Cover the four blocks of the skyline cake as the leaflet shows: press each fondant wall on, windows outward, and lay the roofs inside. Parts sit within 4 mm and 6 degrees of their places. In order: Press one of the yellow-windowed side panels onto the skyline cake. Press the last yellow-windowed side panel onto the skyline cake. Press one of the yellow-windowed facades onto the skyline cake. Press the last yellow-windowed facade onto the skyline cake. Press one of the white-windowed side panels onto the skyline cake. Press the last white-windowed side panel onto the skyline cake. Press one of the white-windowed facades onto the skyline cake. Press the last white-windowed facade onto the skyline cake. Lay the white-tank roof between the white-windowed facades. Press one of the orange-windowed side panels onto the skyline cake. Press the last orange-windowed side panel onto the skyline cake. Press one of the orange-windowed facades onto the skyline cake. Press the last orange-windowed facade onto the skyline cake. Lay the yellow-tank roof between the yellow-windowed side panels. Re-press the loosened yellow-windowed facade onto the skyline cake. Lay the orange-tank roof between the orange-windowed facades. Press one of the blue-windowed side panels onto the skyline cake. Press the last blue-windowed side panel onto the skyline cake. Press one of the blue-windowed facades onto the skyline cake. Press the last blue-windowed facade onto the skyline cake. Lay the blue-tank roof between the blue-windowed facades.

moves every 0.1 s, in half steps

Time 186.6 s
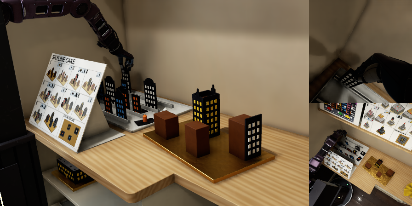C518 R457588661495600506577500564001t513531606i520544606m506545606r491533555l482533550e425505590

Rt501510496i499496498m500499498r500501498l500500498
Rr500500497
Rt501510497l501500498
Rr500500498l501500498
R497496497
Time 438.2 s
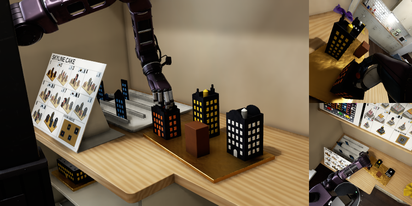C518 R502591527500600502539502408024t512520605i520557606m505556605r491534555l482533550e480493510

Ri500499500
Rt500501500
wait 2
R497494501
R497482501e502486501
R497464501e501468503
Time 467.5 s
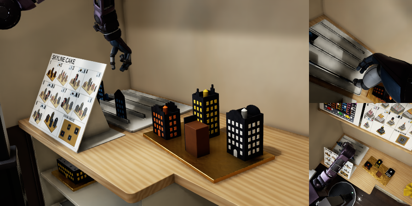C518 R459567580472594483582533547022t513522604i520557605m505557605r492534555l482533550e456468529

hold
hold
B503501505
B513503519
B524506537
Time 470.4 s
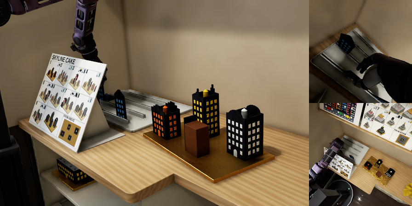C518 R429589608475594478572533561022t513522604i520557605m505557605r492534555l482533550e439486563

R499540497
R498524499
hold
hold
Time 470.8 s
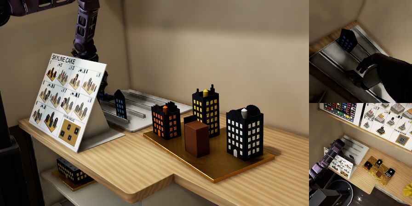C518 R429593608475594478572533561022t513522604i520557605m505557605r492534555l482533550e440491564

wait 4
R496496498
R495494497498500499500
hold
R496498500
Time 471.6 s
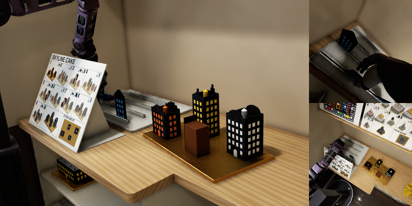C518 R429593608476594478572533560022t513522604i520557605m505557605r492534555l482533550e440491564

hold
hold
hold
Rt500504500i500496500m500495500
hold
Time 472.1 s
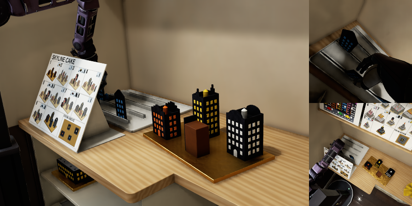C518 R429593608476594478573533560018t513523604i520555605m505554605r492534555l482533550e440491564

Rt500504500i500495500m500495500
Rt500503500i500495500m500495500
Rt500503500i500495500m500495500
Rt500503500i500495500m500495500
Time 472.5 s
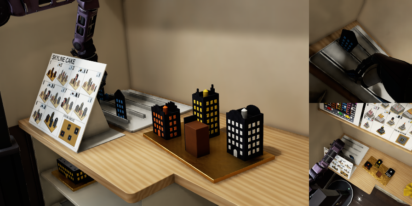C518 R429593608475594478572533560010t513527604i520549605m505549605r492534555l482533550e440491564

Rt500503500i500495500m500495500
Rt500503500i500495500m500495500
Rt500504500i500495500m500496500
Rt500502499i499499499m500499499
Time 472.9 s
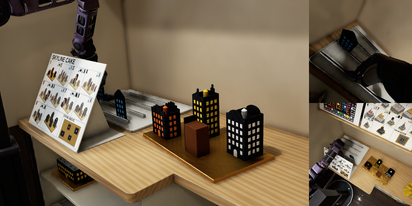C518 R429593608475594478573533560003t513529605i521544606m505544606r492534555l482533550e440491564

Rt500506498i499498498m500499498r500500498l500500498
hold
Rt501507498i499497499m500496499r500500497
Rl501500498
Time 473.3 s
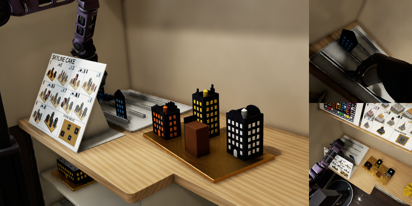C518 R429593608476594478573533560002t513530604i520545605m505544605r492534553l482533548e440491564

Ri499496499r500500498
Rr500500498l500500498
hold
R496494498
R496476498r500501499l500501499
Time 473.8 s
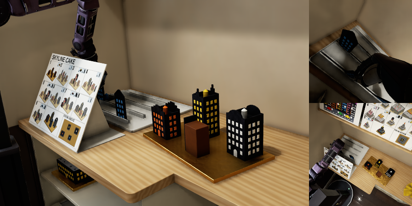C518 R429592608476594478572533560002t513530604i520544605m506544606r492534551l482533546e440491564

R496456498
R498444499501496498500
R498444499502492496500
R498452499505484496500
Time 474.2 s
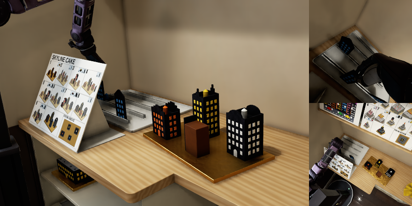C518 R429582608478595478571531563001t513531604i520544605m506544606r492535550l482534545e439482562

R498458499508476493500
R496458498509468491500
R496454498510464490500
R494452499512462491500
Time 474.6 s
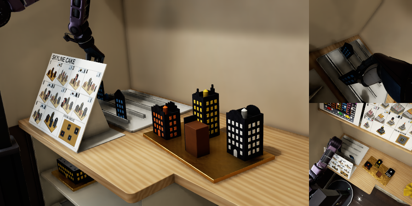C518 R429574608488597481557523579001t513531604i520544605m506544606r492535550l482534545e437474559

R495452497514462491500
R495452497513462493500
R495452497514462494500
R495452497514462494500
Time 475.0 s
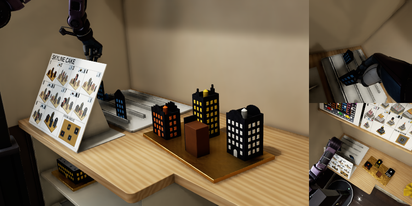C518 R428565607497599488536512592001t513531604i520544605m506544606r492535550l482534545e437467553

R494452494514462496500
R496452495514462496500t500505499m499496498
R497456496513464498500
R500462496513470498500
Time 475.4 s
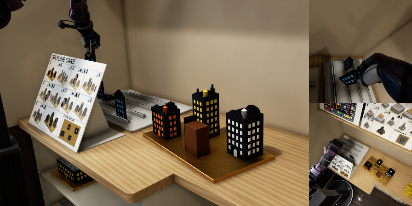C518 R428556607501600497512503599001t513530604i520544605m505543606r492535550l482534545e437462544

R505470491512474499500
R513476484511474501500
R522482476511474501500i500498500
R532488465511474501500
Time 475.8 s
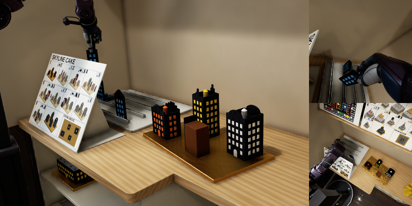C518 R432552603501600505495495600001t513531604i520545606m505543606r492535550l482534545e440461535

R537494456511474501500
R551496443511470501500
R559498432512466502500
R567500427514464503500
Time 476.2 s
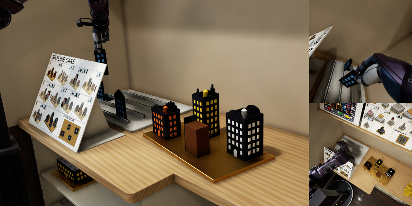C518 R443552592498599513474487596001t513531604i520544606m505543606r492535550l482534545e444465520

R567500427513462505500e518544428
R565500433513464505500e516544445
R562500440511466506500e514542465
R554500450509472505500
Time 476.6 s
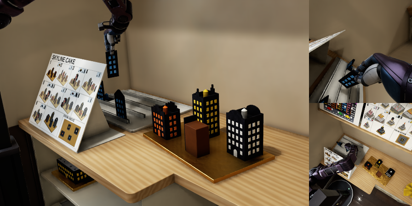C518 R456552579490597521453477585001t513531604i520544606m505543606r492535550l482534545e447473508

R542500459507476504500
R523500474
R508498489502494501500
hold
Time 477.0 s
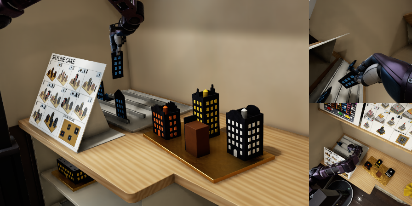C518 R461552575487597523447474581001t513531604i520544606m505543606r492535550l482534545e448477506

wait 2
Ri499497499
hold
R495500502
hold
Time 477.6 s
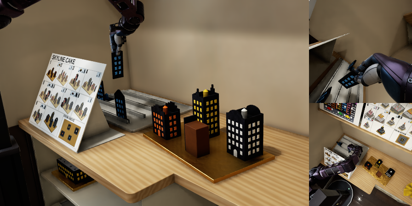C518 R461552575487597522447474581001t513531604i520544606m505543606r492535550l482534545e448477507

hold
R496498503
hold
hold
B498500500
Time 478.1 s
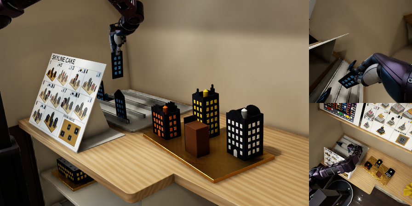C518 R460552575487597522447474581001t513531604i520544606m505543606r492535550l482534545e448477507

B493499499
B486499499
B478498498
B470497497
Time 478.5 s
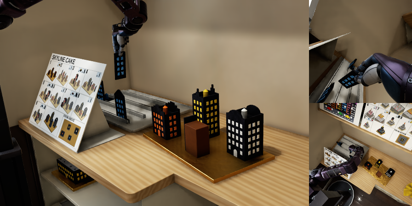C518 R464552570487597522447474581001t513531604i520544606m505543606r492535550l482534545e452477502

B464496496
B458496496
B452495496
B447495495
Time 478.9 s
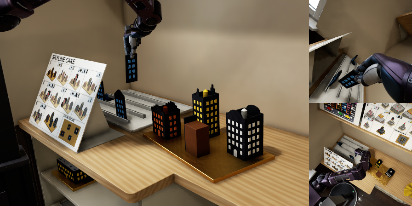C518 R477552553487597522448474582001t513531604i520544606m505543606r492535550l482534545e462477487

B443495494
B440495494
B438494494
B436494494
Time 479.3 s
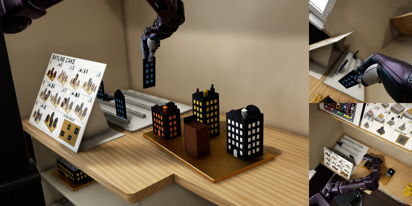C518 R491552532487597523449474582001t513531604i520544606m505543606r492535550l482534545e477477464

B436494494
B435494494
B437494494
B441494494
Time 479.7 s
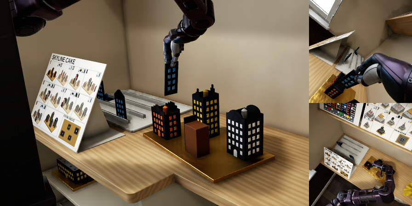C518 R511552504488596523451474583001t513531604i520544606m505543605r492535550l482534545e493477440

B444494494
B447495495
B452495496
B458496496
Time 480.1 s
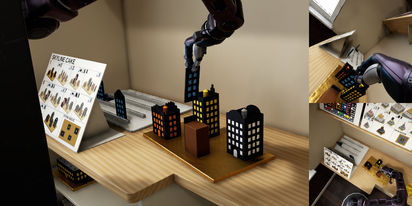C518 R524552485488597523452474584001t513531604i520544606m505543605r492535550l482534545e506477420

B465497497
B471497497
B479498498
B487499499
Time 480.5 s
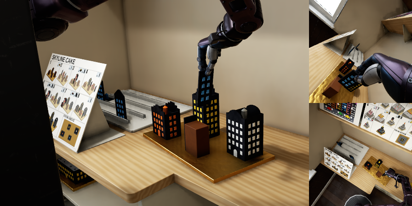C518 R530552475488597523453474584001t513531604i520544606m505543605r492535550l482534545e513477408

B494500500
Rt499505498i499496498
hold
hold
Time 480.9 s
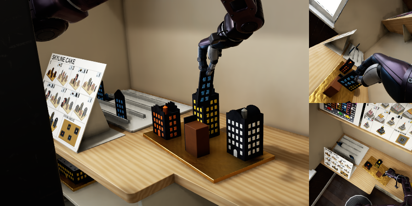C518 R530552474488597523453474584000t512530604i520543605m505543605r492535550l482534545e514477407

hold
Rt500505499i500498499
hold
hold
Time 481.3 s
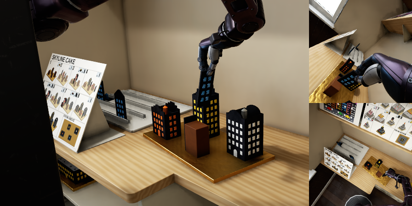C518 R531552474488597523453474584001t512530604i520544605m505543606r492535550l482534545e514477407

R495524502501500498500
R495550502502500496500
R495580502
R497596501
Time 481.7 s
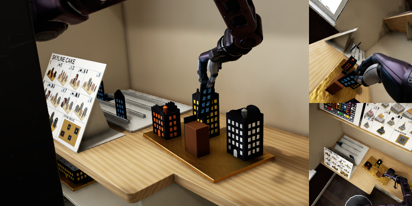C518 R530563474490596524453474584001t512530604i521544605m505543606r492535550l482534545e516483407

R497600501
R499596502
R498582504
R498568504
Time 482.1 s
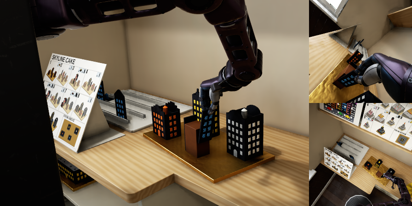C518 R531580475489596524453474584001t512530604i521544605m505543606r492535550l482534545e519497410

R497552503
R496538500t501506499
R496520500
hold
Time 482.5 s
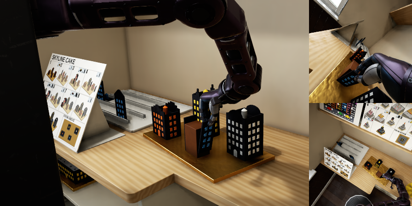C518 R530587475490596524453474584001t512531605i521544605m505543606r492535550l482534545e520503412

hold
hold
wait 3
R493498506498496499500
R491496511498492499500
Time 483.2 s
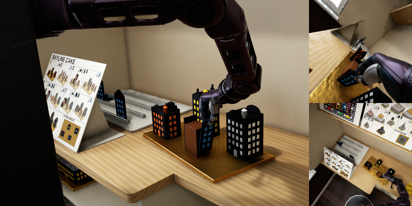C518 R530587475490597524452474584000t512531605i521544605m505543606r492535550l482534545e520503412

R488496517
R487500518500496500500
R487502518
R489506515
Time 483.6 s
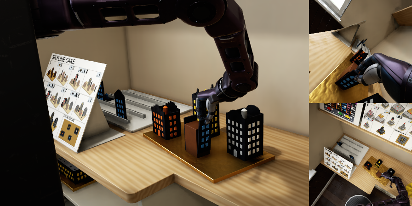C518 R528587478489597523449475582000t513531605i521544605m505543606r492535550l482534545e520503415

R493508510
R496512505
R497510503
R496510500
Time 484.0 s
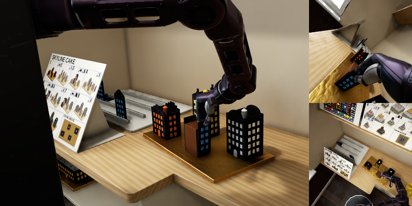C518 R528589479489597523449475582000t513531605i521544605m505543606r492535550l482534545e521505416

hold
hold
hold
Rt502506498
hold
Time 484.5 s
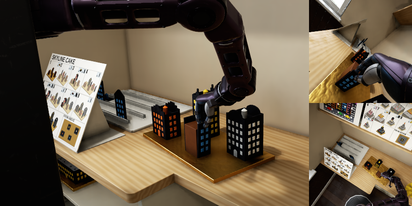C518 R528590479489597523449475582000t513531605i521544605m505544606r492535550l482534545e521505416

hold
R494500504
R493500506
R492500508
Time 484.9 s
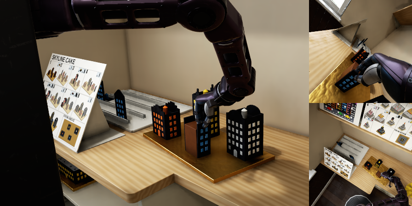C518 R527590479489597523449475582000t513531604i521544605m505544606r492535550l482534545e521505417

R494498508
R495498506
R496498505
R495500506
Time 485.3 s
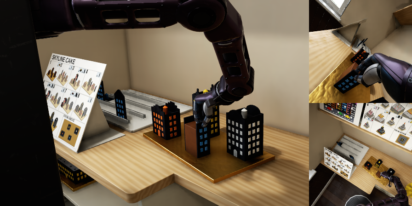C518 R527590480489597523449475582001t513531604i521544605m505543606r492535550l482534545e521505417

hold
R495500506
hold
hold
Rt500507498
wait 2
R496500498
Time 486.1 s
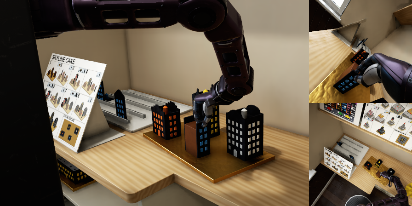C518 R527590481489597523449475582001t513529605i520543605m505542605r492535550l482534545e521505418

R498498495
R501498494
hold
R500490496
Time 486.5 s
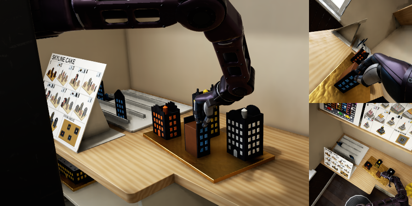C518 R527590480489597523449475582001t513530604i521544605m505543605r492535550l482534545e521505417

R499484497
R498484499
R497492501
R497500501
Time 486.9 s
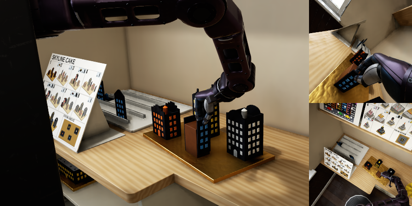C518 R528588480489597523449475582001t513530604i521544605m505543605r492535550l482534545e521503416

R498508499
R498510499
R497510501
R497506501501500498500
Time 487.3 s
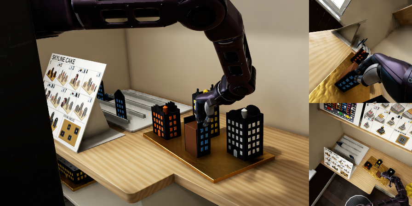C518 R528590479489597523449475582001t513530604i521544605m505543605r492535550l482534545e521505417

R497504501
R497502501
hold
hold
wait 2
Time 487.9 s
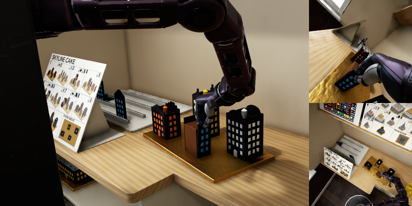C518 R528590479489597523449475582001t513530604i521544605m505543605r492535550l482534545e521506417

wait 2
R497496501
R497492501499500502500
R496490500
R496492500
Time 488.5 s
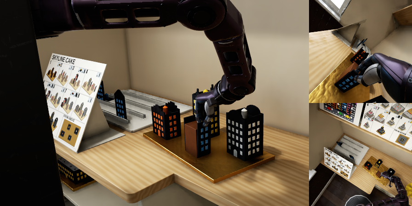C518 R528589480489597523449474582001t513530604i521544605m505543605r492535550l482534545e521505417

R498498499
R498504499e497508497
R497506501e499512497
R497504501
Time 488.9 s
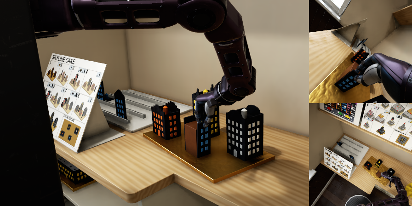C518 R528590479489597523449474582001t513530604i521544605m505543605r492535550l482534545e521506416

R497502501
Rt499507498
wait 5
R497498503
R493498506
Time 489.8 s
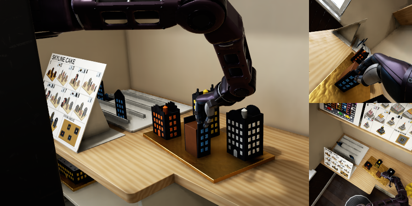C518 R528590479489597523449474582001t513530604i521544605m505543605r492535550l482534545e521506416

R493498506
R493498506
R496498505
R495498506
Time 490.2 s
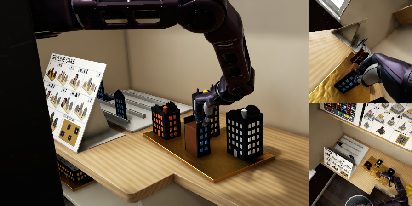C518 R527590480489597523449474582001t513530604i521544605m505543605r492535550l482534545e521506417

hold
R495498506
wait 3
R496500505
Rt500508498i499498500m500498499
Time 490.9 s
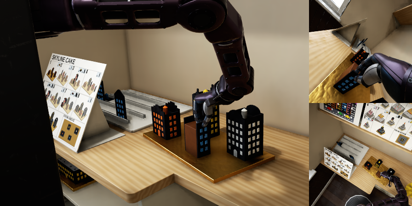C518 R527590481489597523449475582001t513529605i520543605m505542605r492535550l482534545e521506417

hold
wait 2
R497500503t500504499i500499500m500499500
Rt500501500i501500500m500499500
Rt500498500i500502500m500502500
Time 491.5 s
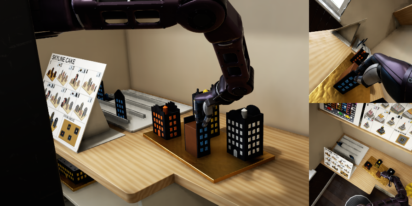C518 R527590481489597523449475582002t513528605i521543606m505543605r492535550l482534545e521506417

R497502501t500496500i500505500m500505500
Rt500496500i500506500m500506500
Ri500504500
Rt500500499i500504500m500504500r500500501l500500501
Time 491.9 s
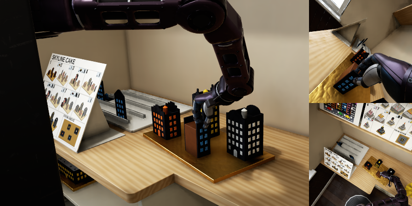C518 R527590481489597523449474582012t513524605i520548605m505548605r492535550l482534545e521506417

Rt500503499r500500502l500499502
Rl500499503
Rt500499500i500504500m500504500r500500502l500499503
Rl501499502
Rr500500502l500500501
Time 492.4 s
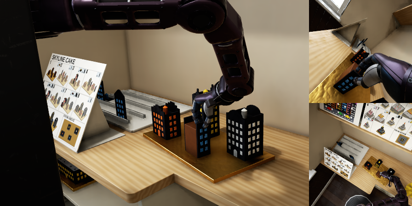C518 R527590481489597523449474582015t513525604i520553605m505553605r492535553l482533549e521506417

Rl500500501
Rt500496500i500504500m500504500l500500501
Rr500500501
hold
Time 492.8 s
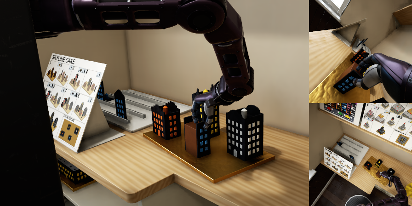C518 R527590481489597523449474582023t513521604i520557605m505557605r492535554l482533550e521506417

Rt500499500r500499501
hold
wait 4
R497478501t500501500i500499500m500499500
R497456501
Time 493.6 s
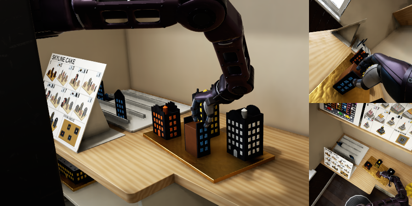C518 R527588481489597523449474582023t513521604i520557605m505557605r492534555l482533550e521505417

R496446498498496499500
R496448500497490497500
R497454503494480495500
R498458505492472494500
